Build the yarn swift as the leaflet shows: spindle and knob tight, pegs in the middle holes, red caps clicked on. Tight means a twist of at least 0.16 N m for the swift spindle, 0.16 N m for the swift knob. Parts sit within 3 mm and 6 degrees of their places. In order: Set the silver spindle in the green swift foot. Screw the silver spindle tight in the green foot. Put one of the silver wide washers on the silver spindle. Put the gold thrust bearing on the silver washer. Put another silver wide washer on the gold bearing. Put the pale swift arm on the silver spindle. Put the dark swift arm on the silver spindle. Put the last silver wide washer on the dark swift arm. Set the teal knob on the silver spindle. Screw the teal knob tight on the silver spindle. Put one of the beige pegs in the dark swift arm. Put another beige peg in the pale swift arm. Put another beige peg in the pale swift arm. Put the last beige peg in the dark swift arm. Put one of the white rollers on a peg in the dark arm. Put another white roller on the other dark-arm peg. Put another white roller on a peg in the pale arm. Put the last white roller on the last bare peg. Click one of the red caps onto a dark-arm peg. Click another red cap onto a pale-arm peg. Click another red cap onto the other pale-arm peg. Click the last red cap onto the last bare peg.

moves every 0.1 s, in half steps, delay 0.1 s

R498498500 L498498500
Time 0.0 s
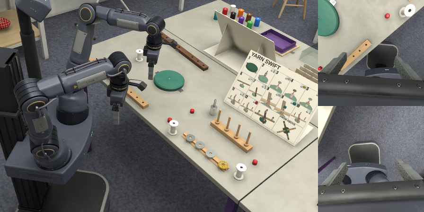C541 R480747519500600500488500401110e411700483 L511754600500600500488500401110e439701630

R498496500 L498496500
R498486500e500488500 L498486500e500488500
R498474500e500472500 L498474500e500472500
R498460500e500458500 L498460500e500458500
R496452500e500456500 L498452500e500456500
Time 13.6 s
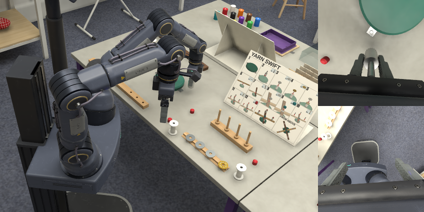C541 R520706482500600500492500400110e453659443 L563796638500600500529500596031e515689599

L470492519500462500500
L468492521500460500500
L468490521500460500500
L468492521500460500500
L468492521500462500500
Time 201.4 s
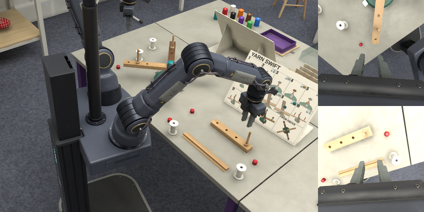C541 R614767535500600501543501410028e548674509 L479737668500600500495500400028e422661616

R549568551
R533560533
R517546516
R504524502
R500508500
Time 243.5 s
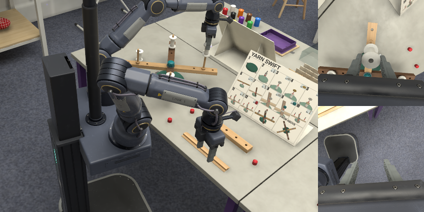C541 R557737463500600500543500410058e480665470 L580752656501600500495500400040e507683627

L496548504
L498554502
L498558502
L496554502
L496546502e512514497
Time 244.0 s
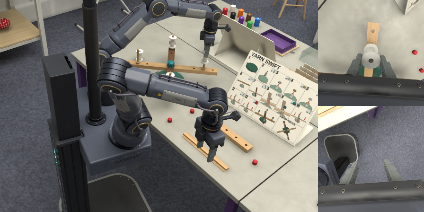C541 R557737463500600500543500410058e480665470 L580764657500600500495500400040e509685628

L498534500e513512495
L498516500
hold
hold
hold
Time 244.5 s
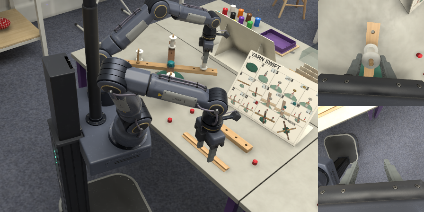C541 R557737463500600500543500410058e480665470 L579772657501600500495500400040e511687628

L498500500500500500518
hold
hold
hold
hold
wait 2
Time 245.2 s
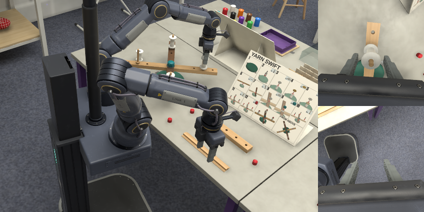C541 R557737463500600500543500410058e480665470 L579772657500600500495500400058e511687628

hold
L498474502
L494454501
L469448505
L441464510
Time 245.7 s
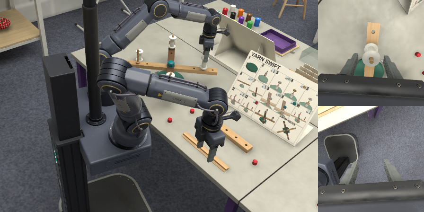C541 R557737463500600500543500410058e480665470 L579767657500600500495500400058e509686628

L414486518
L400508520
L391520524
L389524525
L390522532
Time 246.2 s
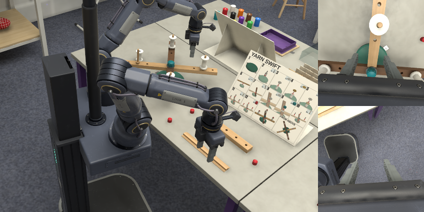C541 R557737463500600500543500410058e480665470 L556766661501600500494500400058e491672631

L394520536
L393518542
L395520546
L398522552
L406522557
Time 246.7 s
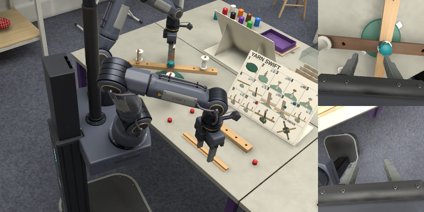C541 R557737463500600500543500410058e480665470 L532771670501600500494500400058e478667634

L410522562
L413522568
L421524573
L428524579
L434528578
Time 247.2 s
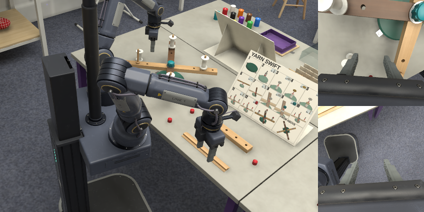C541 R557737463500600500543500410058e480665470 L507778689501600499495499400058e470669643

L435532574
L439546568
L452556558
L472560535
L490550515e520528524
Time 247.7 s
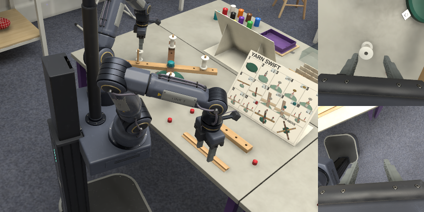C541 R557737463500600500543500410058e480665470 L494788705500600499495499400058e470676653

L500528502
hold
R498500498
hold
L498498498
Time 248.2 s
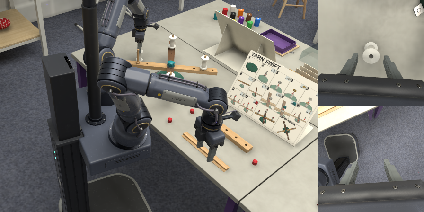C541 R557737463500600500543500410058e480665470 L493795707501600500495500400058e472680656

hold
hold
L500498498
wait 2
L498498498
hold
L498506500
L498522500
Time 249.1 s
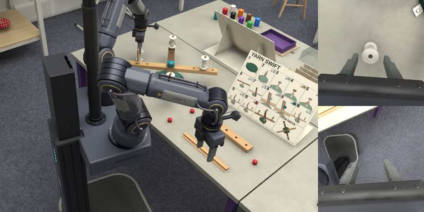C541 R557737463500600500543500410058e480665470 L493794707501600500495500400058e472680656

L498530500
L500526500
L500514498
L500506498
hold
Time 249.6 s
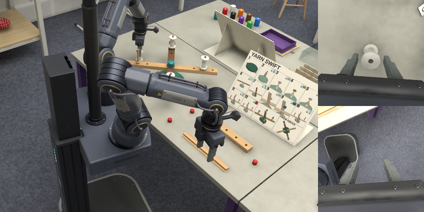C541 R557737463500600500543500410058e480665470 L493800707500600500495500400058e474683658

hold
L498498498500500500493
hold
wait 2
L498498500500500500493
L498498500500500500493
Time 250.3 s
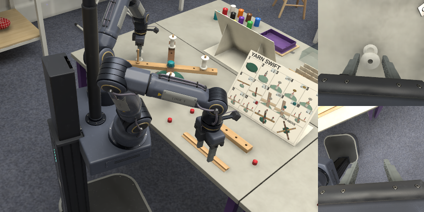C541 R557737463500600500543500410058e480665470 L493800707500600500495500400047e474683658

L498498500500500500493
L498500500500500500493
L498500498500500500493
hold
L498500498500500500493
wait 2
L500478498
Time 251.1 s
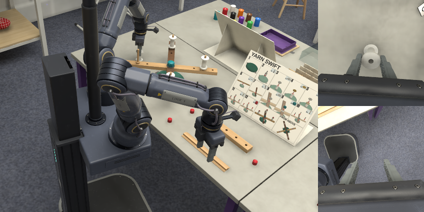C541 R557737463500600500543500410058e480665470 L493800707500600500495500400040e474683658

L500452496
L499420488
L496402476
L496396459
L495398445
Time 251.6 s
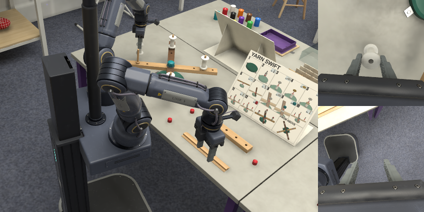C541 R557737463500600500543500410058e480665470 L493781702500600500495500400040e467672648

L494406433
L493414425
L494420417
L495426411
L495432407
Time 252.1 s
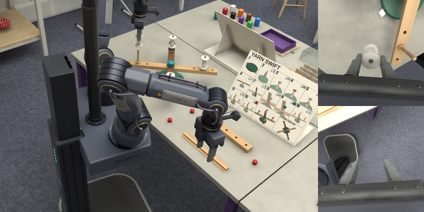C541 R557737463500600500543500410058e480665470 L492761686501600500495500400040e453662634

L497436403
L499446409
L500456420
L499484446
L501508472
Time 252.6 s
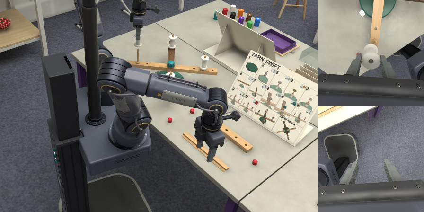C541 R557737463500600500543500410058e480665470 L492748662500600500495500400040e431660623

L501516490
hold
hold
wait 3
L500500502
hold
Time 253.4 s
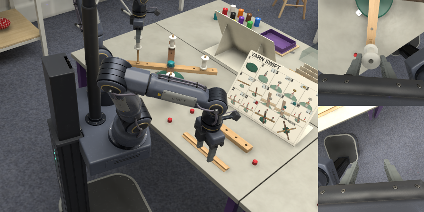C541 R557737463500600500543500410058e480665470 L492750661500600500495500400040e431660623

hold
hold
L500502500
L502504498
L500510498
L500516498
